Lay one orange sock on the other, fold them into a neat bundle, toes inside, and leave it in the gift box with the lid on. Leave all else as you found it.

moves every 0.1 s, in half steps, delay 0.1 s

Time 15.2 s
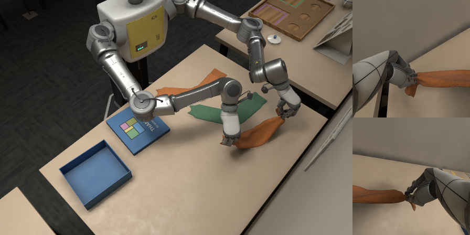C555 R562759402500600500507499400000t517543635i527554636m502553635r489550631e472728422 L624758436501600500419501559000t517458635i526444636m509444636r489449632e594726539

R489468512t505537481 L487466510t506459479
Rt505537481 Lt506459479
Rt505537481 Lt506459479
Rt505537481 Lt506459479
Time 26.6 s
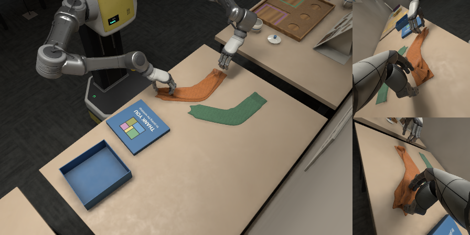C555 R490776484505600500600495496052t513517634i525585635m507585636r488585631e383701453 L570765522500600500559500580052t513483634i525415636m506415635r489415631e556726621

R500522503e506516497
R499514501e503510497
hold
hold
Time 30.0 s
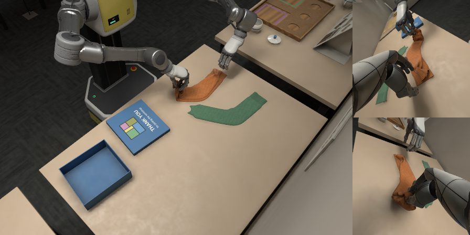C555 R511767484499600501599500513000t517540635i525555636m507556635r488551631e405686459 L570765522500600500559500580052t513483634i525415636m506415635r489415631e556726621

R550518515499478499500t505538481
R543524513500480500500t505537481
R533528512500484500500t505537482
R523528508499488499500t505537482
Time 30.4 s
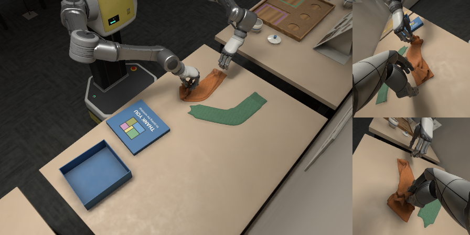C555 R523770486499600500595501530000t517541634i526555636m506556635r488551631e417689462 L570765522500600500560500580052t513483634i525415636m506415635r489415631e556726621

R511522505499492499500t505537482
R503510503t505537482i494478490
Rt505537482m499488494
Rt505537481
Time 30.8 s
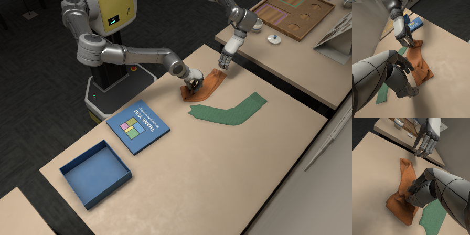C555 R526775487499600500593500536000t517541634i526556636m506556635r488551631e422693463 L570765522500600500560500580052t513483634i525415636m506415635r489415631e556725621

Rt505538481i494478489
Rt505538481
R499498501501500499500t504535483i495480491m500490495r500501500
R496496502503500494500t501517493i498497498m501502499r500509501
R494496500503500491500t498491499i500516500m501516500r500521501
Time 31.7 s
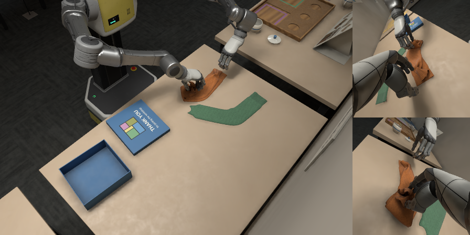C555 R526774487507600503593493536039t514522634i525578636m506577635r488578632e418694461 L570765522500600500560500580052t513483634i525415636m506415635r489415631e556726621

R493496502504500490500i500501500r500501500
R493498502503500491500t500501500
R496496502504500490500
R496496502504500490500
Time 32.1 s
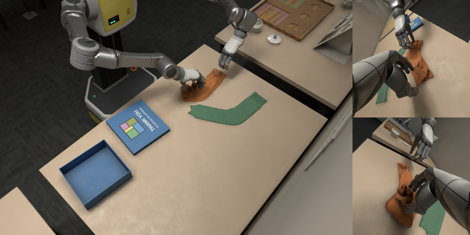C555 R526773487514599506592485536048t513518634i525583636m506583635r488583631e414696459 L570765522500600500559500580052t513483634i525415636m506415635r489415631e556726621

R496496502504500490500
R496496502504500490500
R494496503504500490500
R493498502504500490500
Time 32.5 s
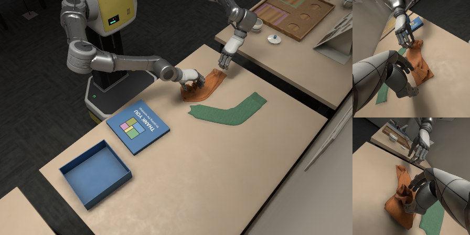C555 R526773487521598508591478535048t513519634i525583636m506583635r488583631e411698458 L570765522500600500559500580052t513483634i525415636m506415635r489415631e556726621

R489504500505500483500
R493510502507500481500
R510510507
R530506512
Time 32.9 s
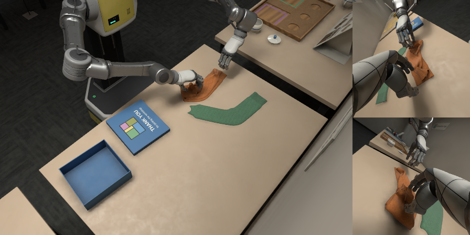C555 R525773487531594512588467534048t513519634i525583636m506583635r488583631e405707455 L570765522500600500559500580052t513483634i525415636m506415635r489415631e556726621

R540502516
R541500515
R541498515
R543498516
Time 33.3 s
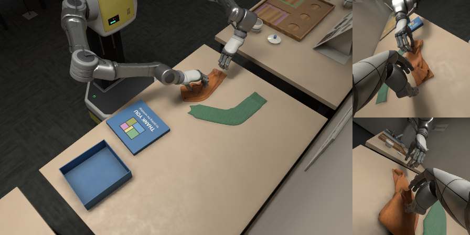C555 R533774490531594513588466534048t513519634i525583636m506583635r488583631e413709457 L570765522500600500559500580052t513483634i525415636m506415635r489415631e556726621

R543496516e551492522
R543496516e550488523
R544490515e549486524
R538478512497502503500
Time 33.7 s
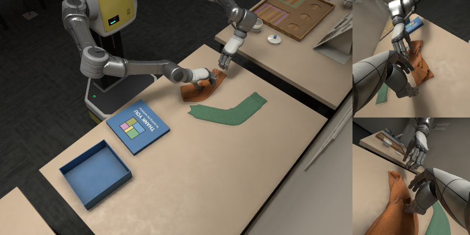C555 R544774493531594513588466534048t513519634i525583636m506583635r488583631e426706463 L570765522500600500559500580052t513483634i525415636m506415635r489415631e556725621

R526446508493502513500e542446529
R500426503492504520500e523432522
R459432494495512520500e486424506
R426452479496520516500
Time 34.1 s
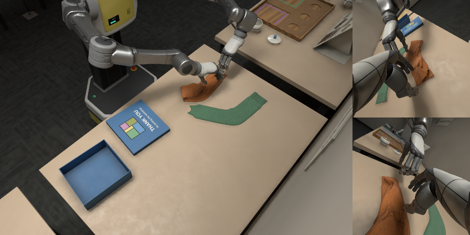C555 R548765494524597509591475534048t513519634i525583636m506583635r488583631e430697467 L570765522500600500560500580052t513483634i525415636m506415635r489415631e556725621

R406472468497524511500
R396488464499526510500
R393494464502526510500
R395494465502526510500
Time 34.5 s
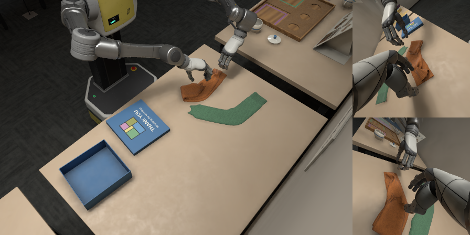C555 R530758487516599504597484518048t513519634i525583636m506583635r488583631e415686462 L570765522500600500560500580052t513483634i525415636m506415635r489415631e556725621

R395492465502526510500e413488483
R395492465499526510500e413484489
R396492464499526510500e415488493
R396492464502526510500e415486499
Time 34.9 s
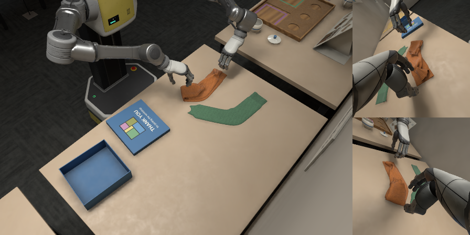C555 R508756479510599501599490498048t513519634i525583636m506583635r488583631e394685457 L570765522500600500559500580052t513483634i525415636m506415635r489415631e556726621

R396492464502524510500
R396492464500524511500 L491502497
R396492464500526511500 L479512488
R412492471500522508500 L467522482
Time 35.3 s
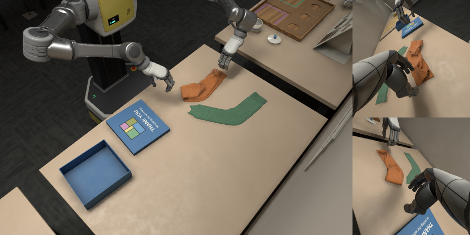C555 R486755471504600500598496479048t513519634i525583636m506583635r488583631e374682458 L569765522500600500559500580052t513483634i525415636m506415635r489415631e556726621

R452496484500512506500 L463526478
L468524481
hold
R500498503 L494502500
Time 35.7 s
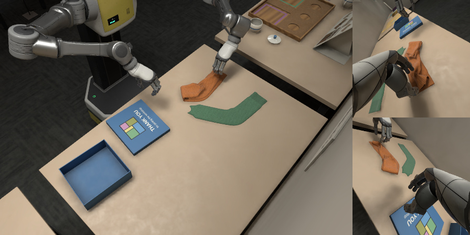C555 R474754467500600500595500469048t513519634i525583636m506583635r488583631e364681459 L562771517500600500559500580052t513483634i525415636m506415635r489415631e555729619

hold
hold
hold
L501520501496500504500e497510503
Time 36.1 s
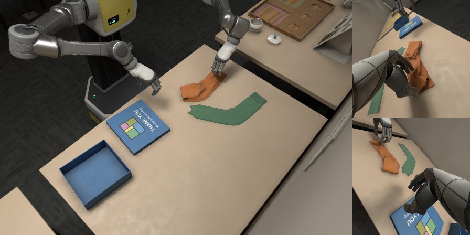C555 R474754467500600500595500469048t513519634i525583636m506583635r488583631e364681459 L562771517500600500559500580052t513483634i525415636m506415635r489415631e555730619

L503536503492500506500
L502536504493500504500
L500528503
L499524501
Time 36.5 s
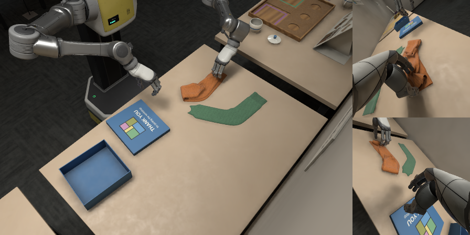C555 R474754467500600500595500469048t513519634i525583636m506583635r488583631e364681459 L562777517497600496559505580052t513483634i525415636m506415635r489415631e555733620

L499520501
L500512503
hold
hold
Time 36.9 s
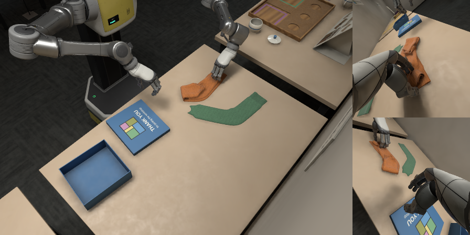C555 R474754467500600500595500469048t513519634i525583636m506583635r488583631e364681459 L562781517497600496560506580052t513483634i525415636m506416635r489415631e554735620

R499500501500510500500t500499500i500501500m500501500r500502500 L497502500t500499500i500502500m500501500r500501500
R499500501500520500500t499495500i500505500m500505500r500505500 L494502497t501495500i500505500m500505500r500505500
R500498503500522500500t499492500i500508500m500508500r500508500 L494500494i500505500
R501498501499522499500t498490500i500510500m500510500r500510500 L494502494i500505500m500505500r500505500
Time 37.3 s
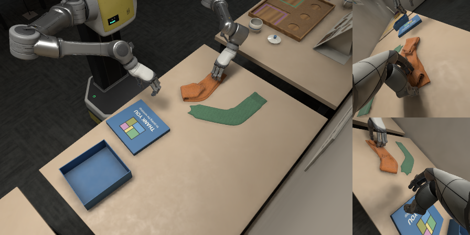C555 R474754467500600500593500462051t513517634i525585636m506585635r488585631e364682459 L562781516497600495559506580048t513482634i525417635m506418635r489416631e554736620

R500498500499522499500t498490500i500510500m500510500r500511500e517496500 L494502494t501497500i500505500m500505500r500505500
R499500501500522500500t498489500i500510500m500511500r500511500 L493502496t500497500i500505500m500504500r500505500
R500498503500522500500t498489500i500511500m500511500r500510500 L493502496t501497500i500505500m500504500r500504500
R500498503499522501500t498489500i500511500m500511500r500510500 L494502494t501497500i500505500m500504500r500504500
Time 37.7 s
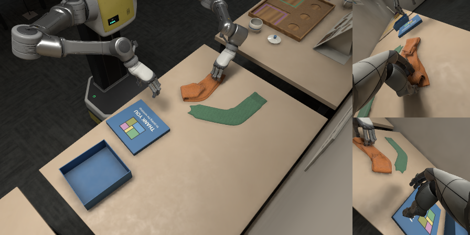C555 R474754467501600500585500448077t511504634i525598636m507598635r488599632e367681459 L561781515497600495559506580037t514477634i525424635m506424635r489423631e554736619

R499498501499522501500t499490499i500509500m500510500r500509500 L494502494t501496500i500504500m500504500r500504500
R499500501500522500500i500505500m500507500r500507500 L494502494i500504500m500504500r500504500
R500500503500522500500i500503499 L491502495t501496500i500504500m500503500r500504500
R500498503500522500500 L491502495i500503501m500503501r500504500
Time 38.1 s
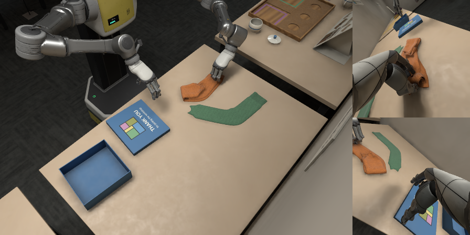C555 R474754467500600500575500434104t509491633i525611635m507611636r488611632e370681458 L560781513497600495559506580027t515473634i525430635m506430634r489428631e554736617

R500498503500522500500t500499500 L494504494t501496500i500503501m500503501r500504500
R499498501500520500500 L496504496t501496501i500503501m500504501r500504500
R499500501499520501500 L496504499t501495500i500504500m500504500r500504500
R500500500499522501500 L497504500t501494500i500504500m500505500r500504500
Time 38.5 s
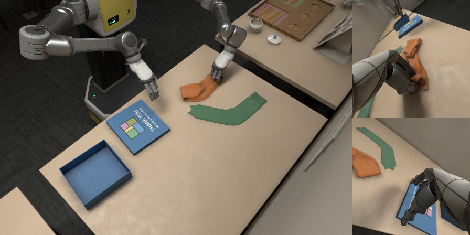C555 R474754467501600500562500421104t509490633i525608636m507612636r488613632e375681458 L558781512497600495559506580017t515470635i525438635m506436635r489434631e553736616

R501498501500522500500 Lt501493499i500504500m500505500r500505500
R500498503500522500500 L499502501t501493499i500504500m500505500r500505500
R500498503499522501500e530490501 L494484497501502499500t501493500i500505500m500505500r500505500
R500498503499520501500 L490466490504504496500t501493500i500506500m500505500r500505500
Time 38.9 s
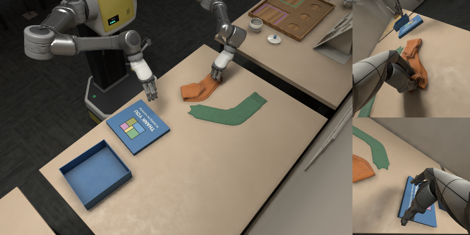C555 R474754467501600500550500413104t509490633i525608636m507612636r488613632e379681458 L558781512497600495559506580010t516467635i525441636m506440636r489440631e553736616

R499498501500512500500 L488452486504506496500t501493500i500507499m500506500r500505500
R499498501500504500500 L484448485504506496500t501491499m500507499r500505500
R497498500 L480450478504508498500t502488497i498507498m500504498r500504500
L474456469504512498500t503473490i496514494m500508495r500503500
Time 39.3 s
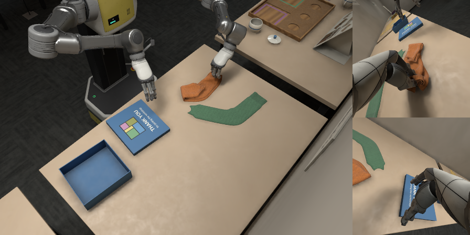C555 R474754467500600500541500409104t509490633i525608636m507612636r488613632e382679458 L556771508499600499563501578003t516464636i526445636m506445637r489447631e553729609

L467462460501516499500t505461483i494521490m499512493
L462468453500520500500t506458480i493523489m499514493e479474433
L459474453500520500500t506459480
L454482456499520499500t505459480
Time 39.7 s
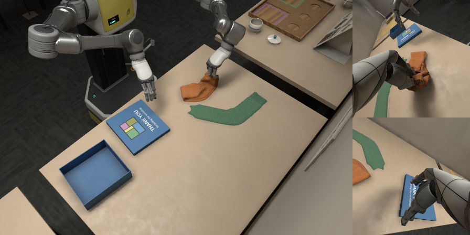C555 R474754467500600500541500409104t509490633i525608636m507612636r488613632e382679458 L550765500499600500571500570000t517461635i526446636m509444637r489449631e551725600

L451496464499520499500t506458479m496515492
L450508471500522500500t506458479
L449518478500522500500t506459480
L450522483500520500500t505459480m503511494
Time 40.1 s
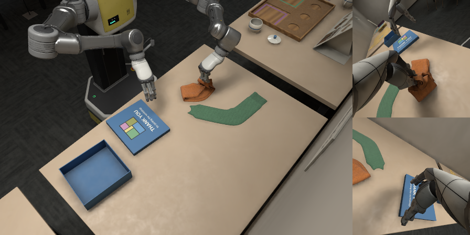C555 R474754467500600500541500409104t509490633i525608636m507612636r488613632e382679458 L538764491500600500582500557000t517460635i526446636m502448635r489450631e544725586

L457524487500516500500t505459480
L464524488500514500500t505460480
L472524492499512499500t505460480
L480524495497508500500t505460480
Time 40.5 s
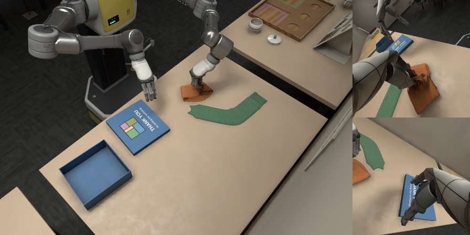C555 R474754467500600500541500409104t509490633i525608636m507612636r488613632e382679458 L530770488500600500589500546000t517460635i526446636m502448635r489451631e541728581

L487514499499504501500t505460480
L496504502t505460480
Lt505460480
Lt505460480
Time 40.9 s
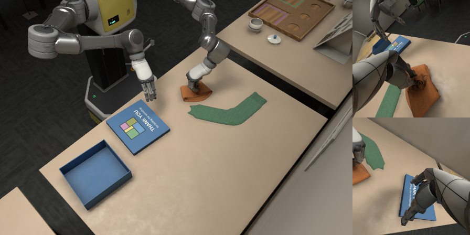C555 R474754467500600500541500409104t509490633i525608636m507612636r488613632e382679458 L528773487500600500590500544000t517460635i526446636m502448635r489451631e540729580

Lt505460480
Lt505460480
R502498504 L502498504t505460480
Lt505460480
Lt505460480
Lt505460480
Lt505460480
Lt505460480
Lt505460480
Lt505462481i493521490m503510494r500497501
L500496503499500504500t502478490i497507496m504498498r500488502
